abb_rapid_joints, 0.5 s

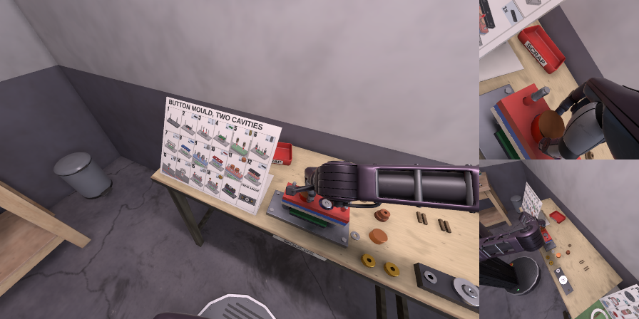R joints 105 29 -115 124 -129 70 -92, 462 -25 132, 3 -11 -99, 96 29 0, 22, tips 14 15 104, 13 61 105, 5 38 53, -9 36 47, -18 35 43. Torso joints 676. Base. Camera 124 33 558, 63 30 -72, 43 -90 0
MoveAbsJ [104.7,28.7,-115.1,124.0,-129.4,69.5,-91.7], vmax, fine, tool0;
g_MoveTo 22.1;
Set_thumb [13.9,14.7,104.3];
Set_index [13.1,61.1,105.4];
Set_middle [5.3,37.6,52.8];
Set_ring [-8.6,35.9,46.8];
Set_little [-18.2,34.7,42.7];
Set_torso [676.4];
Set_base [0.0,0.0,0.0];

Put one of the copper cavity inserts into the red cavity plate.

MoveAbsJ [104.0,28.5,-115.5,124.1,-130.3,69.6,-91.2], vmax, fine, tool0;
g_MoveTo 7.1;
Set_thumb [14.0,30.3,101.2];
Set_index [15.0,46.5,101.2];
Set_ring [-8.7,36.1,46.5];
Set_little [-17.6,33.9,43.5];
Set_base [-0.2,-0.1,0.0];
